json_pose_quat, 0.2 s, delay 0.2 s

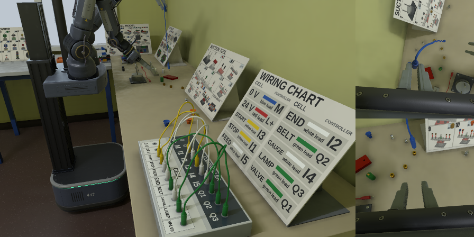R 409 -169 922, 72 -3 -69, -5 -100 0, 26. L 522 -95 1227, 47 -17 -87, -88 -12 -45, 11. Base. Camera 218 -1594 1267, 22 88 -42, 97 -25 0
{"right": {"position": [0.409, -0.169, 0.922], "rotation": [0.008, 0.920, -0.023, 0.392], "gripper": 0.026}, "left": {"position": [0.522, -0.095, 1.227], "rotation": [0.099, -0.710, 0.656, -0.237], "gripper": 0.011}, "base": [0.000, 0.000, 0.000]}

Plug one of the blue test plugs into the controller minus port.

{"right": {"rotation": [0.009, 0.919, -0.023, 0.393]}, "left": {"gripper": 0.000}}
